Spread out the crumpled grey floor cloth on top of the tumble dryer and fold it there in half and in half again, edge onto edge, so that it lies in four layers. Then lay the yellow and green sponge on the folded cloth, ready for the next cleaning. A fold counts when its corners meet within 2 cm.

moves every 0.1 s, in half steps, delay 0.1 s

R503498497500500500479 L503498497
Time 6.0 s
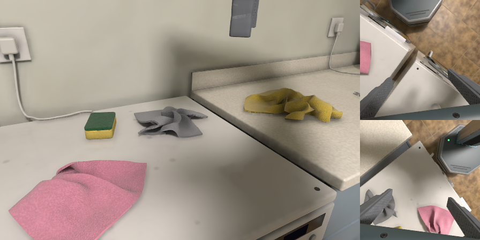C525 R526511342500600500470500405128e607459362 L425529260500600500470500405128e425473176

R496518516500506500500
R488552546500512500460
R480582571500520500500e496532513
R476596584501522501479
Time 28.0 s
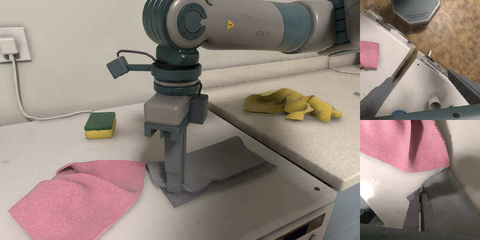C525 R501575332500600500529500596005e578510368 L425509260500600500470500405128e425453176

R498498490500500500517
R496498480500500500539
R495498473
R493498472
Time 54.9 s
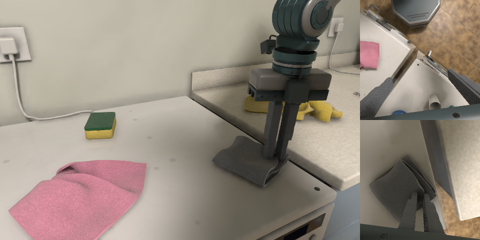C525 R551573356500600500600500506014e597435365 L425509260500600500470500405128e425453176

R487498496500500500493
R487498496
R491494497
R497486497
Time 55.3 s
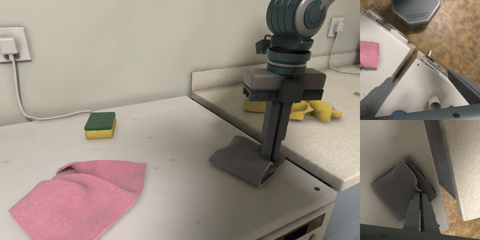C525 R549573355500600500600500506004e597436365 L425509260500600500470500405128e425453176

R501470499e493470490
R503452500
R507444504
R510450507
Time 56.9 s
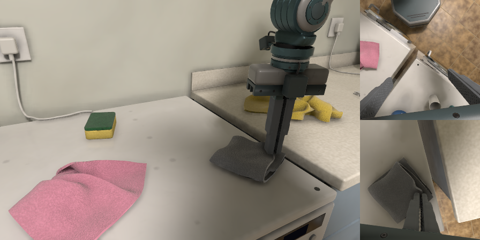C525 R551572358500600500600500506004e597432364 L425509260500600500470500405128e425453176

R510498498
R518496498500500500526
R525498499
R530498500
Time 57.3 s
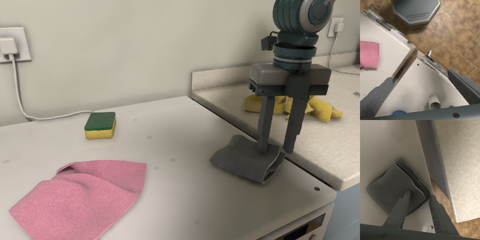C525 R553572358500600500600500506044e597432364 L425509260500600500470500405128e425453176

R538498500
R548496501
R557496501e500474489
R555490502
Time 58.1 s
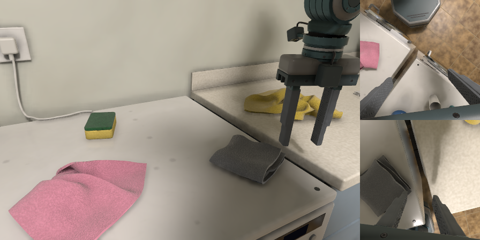C525 R565566360500600500600500506061e597421358 L425509261500600500470500405128e425453176

R379428507500494500500e442466495
R359432511500492500519
R349432510499492501500
R355436510499492501500
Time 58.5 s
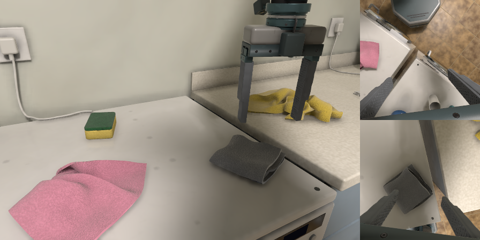C525 R544554362501600501600499509100e588413356 L425509260500600500470500405128e425453176

R398452504499494501500
R446474499
R483490498
hold
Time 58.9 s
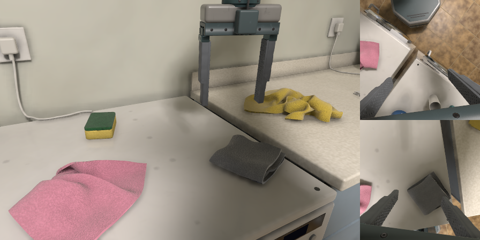C525 R528547363501600500599499513100e583414358 L425509261500600500470500405128e425453176

hold
hold
R452506513504500501500
R405512529510500501500e428538534
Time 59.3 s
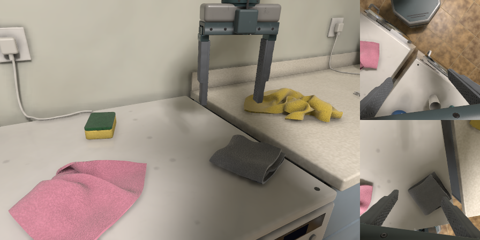C525 R528547363500600500599500513100e584415358 L425509260500600500470500405128e425453176

R370518540514500502500e395550539
R359520543514500502500e381546531
R356520544516500504500e372540520
R356520544516500504500e363532509
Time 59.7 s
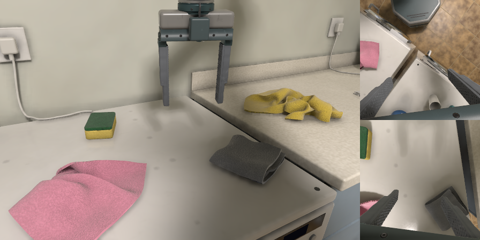C525 R507550370501600507599499513100e569421364 L425509261500600500470500405128e425453176

R354520542517500505500
R354520542516500506500
R353520541516500506500
R353520544514498505500
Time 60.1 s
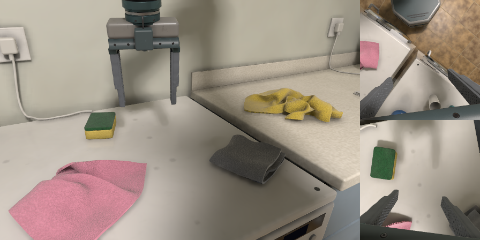C525 R482554379499599516599499512100e546426364 L425509260500600500470500405128e425453176

R353520544516498504500
R361518541514498505500
R402512526512500505500
R448504512507500504500
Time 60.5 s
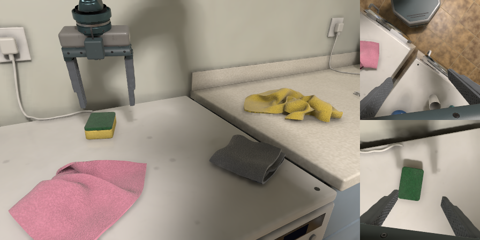C525 R458558386498597524599499513100e523432360 L425509260500600500470500405128e425453176

hold
hold
hold
hold
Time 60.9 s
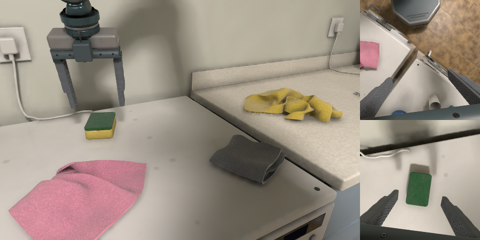C525 R454558387497597526599499512100e518434358 L425509260500600500470500405128e425453176

R497518506
R498540511
R498558517
R496562519
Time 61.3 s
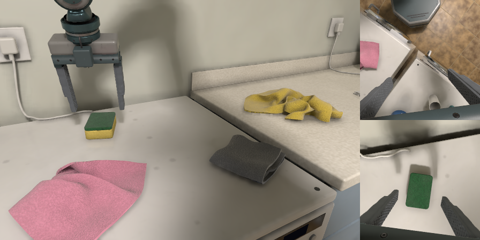C525 R454561388497597526599500512100e517436358 L425509260500600500470500405128e425453176

R496560516
R499558510500498500500e440534474
R499542510e428514457
R499520507501500501500e438500458
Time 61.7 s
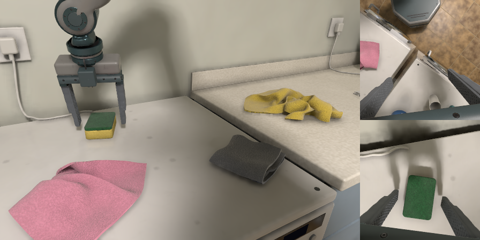C525 R453573392498597525599499513100e512444358 L425509261500600500470500405128e425453176

hold
hold
R504498498500500500460
R501498499500500500460
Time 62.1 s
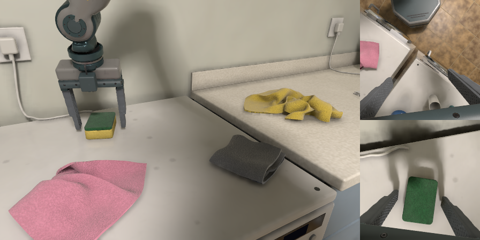C525 R453575393497597526599500513100e504443353 L425509260500600500470500405128e425453176

R501498499500500500460
R500496497500500500485
hold
hold
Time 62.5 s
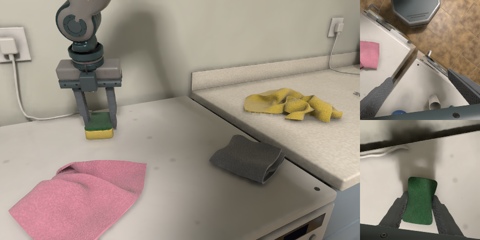C525 R453575393497597525599500513053e504443353 L425509260500600500470500405128e425453176

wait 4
R504498496
hold
hold
hold
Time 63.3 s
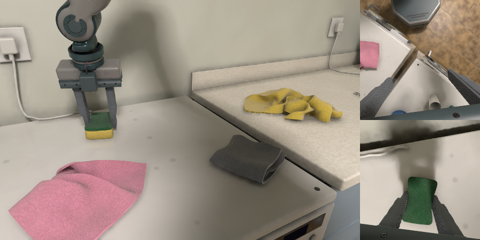C525 R453575393497597525599500513052e504443353 L425509260500600500470500405128e425453176

R518466489e524480509
R535434483e555456521
R553414478e582440530
R564416472500498500500e599448537
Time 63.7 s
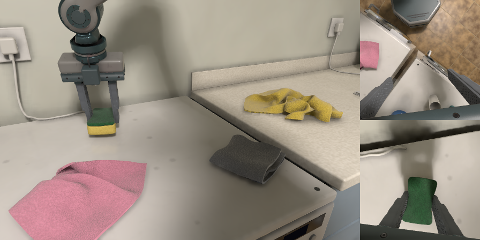C525 R456569391497597525599500513052e508439354 L425509261500600500470500405128e425453176

R581432466500490500500e618464547
R596450461500478500500e623468544
R614470453500468500500e622468534
R631484447501462499500e618470525
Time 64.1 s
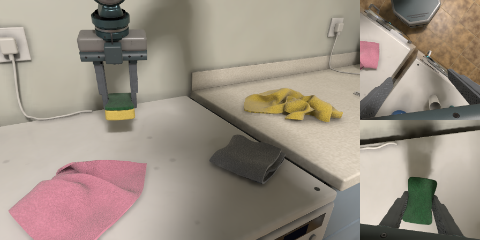C525 R470558386494597525598500520052e528430361 L425509260500600500470500405128e425453176

R639494441500460497500e624476522
R644496440499460499500e625486518
R644498440499460499500e628488512
R645498441499460499500e625486504
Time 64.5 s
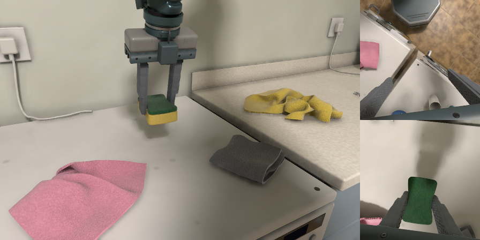C525 R490557378489596524592500540052e550425365 L425509260500600500470500405128e425453176

R645500441500460497500e617482494
R645500441500460497500e607476485
R645500441500460497500e598472477
R641500442500462497500e591472473
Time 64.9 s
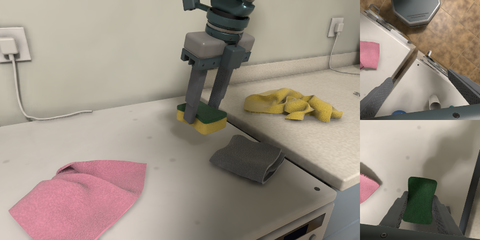C525 R517557367483596520578500563052e573422364 L425509261500600500470500405128e425453176

R621510452500466497500e577486479
R596520461500472497500e561506491
R563534476e548534507
R536544487e539556520
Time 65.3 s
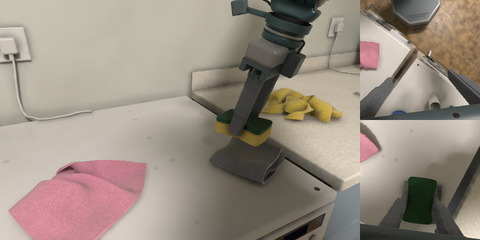C525 R535559359480596517564500577052e588420360 L425509260500600500470500405128e425453176

R517552494
R508552497
R506538497500500500500
hold
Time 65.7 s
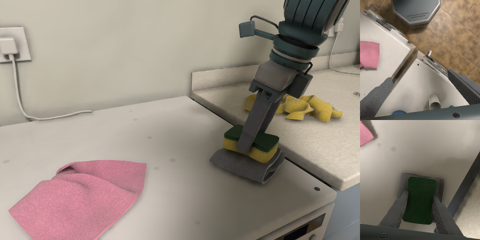C525 R538567358480597516563500578052e594430364 L425509261500600500470500405128e425453176

R503504497
hold
hold
hold
hold
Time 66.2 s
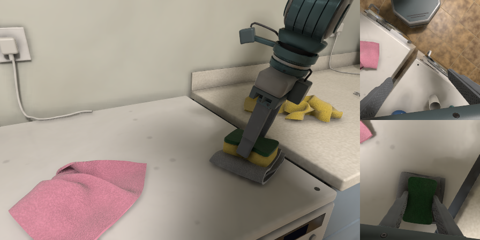C525 R539570358480597516563500578052e595433365 L425509260500600500470500405128e425453176

R501498499
R501498499
hold
hold
R501498499500500500534
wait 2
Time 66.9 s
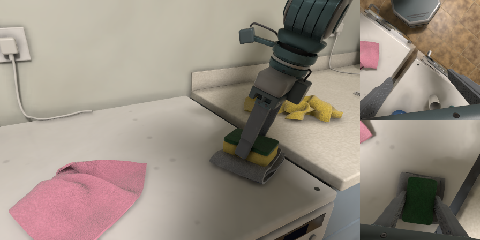C525 R539570358480597516563500578063e595433365 L425509260500600500470500405128e425453176

hold
R501476499
R500440500
R497410503498500496517e457384455
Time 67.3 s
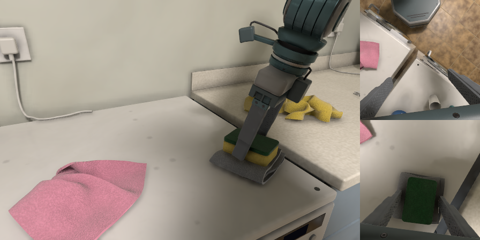C525 R539568358480597516563500578086e595432365 L425509261500600500470500405128e425453176

R497398503492500488500e417354439
R496398502487500482500e367342426
R490422502488500486500e383380438
Re435438464
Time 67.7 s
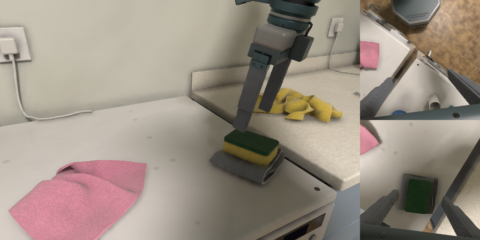C525 R539552359487598512563499578103e585411355 L425509260500600500470500405128e425453176

R496484499e495490493
Re530514506
Re546524510
Re550530514
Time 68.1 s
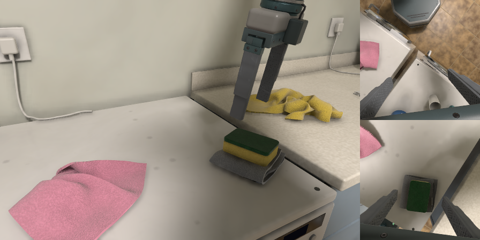C525 R537548360488599510563500578103e579403351 L425509261500600500470500405128e425453176

Re553534514
Re554536515
R500498497e556540514
Re554542512
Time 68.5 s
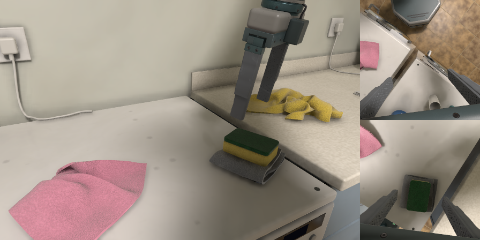C525 R537548359488599510563500578103e589408353 L425509260500600500470500405128e425453176

Re554546512
Re551548512
Re551550512
Re547550511
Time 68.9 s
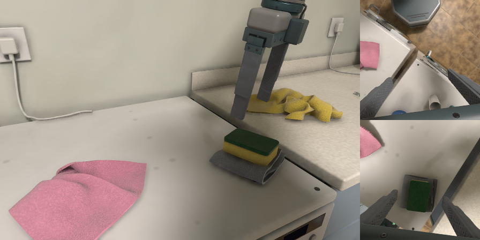C525 R537548360488599509563500578103e599415354 L425509261500600500470500405128e425453176

R500486500498500496525e537538507
R497454503491500486500e528524502
R495420506485500478500e514510499
R494420500482500478500
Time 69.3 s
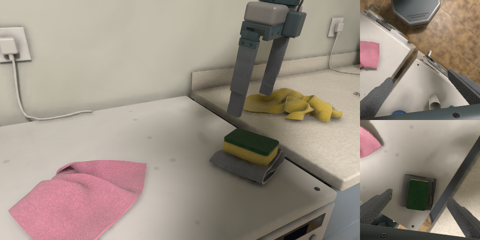C525 R537546360491599508563499578128e606421355 L425509261500600500470500405128e425453176

R496448496
hold
hold
hold
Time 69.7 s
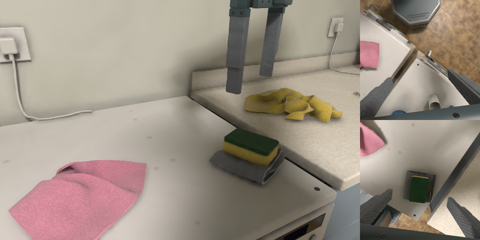C525 R536536360500600500563500578128e607421354 L425509260500600500470500405128e425453176

hold
hold
hold
hold
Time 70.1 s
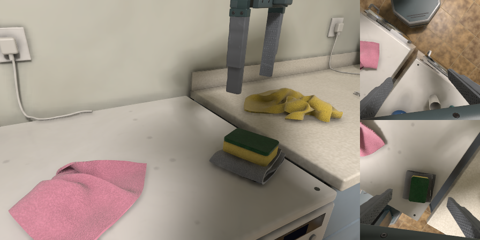C525 R536536360500600500563500578128e607421354 L425509260500600500470500405128e425453176

hold
hold
hold
hold
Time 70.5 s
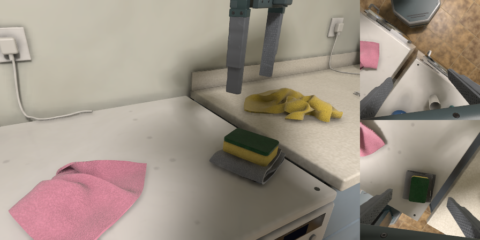C525 R536536360500600500563500578128e607421354 L425509260500600500470500405128e425453176

done
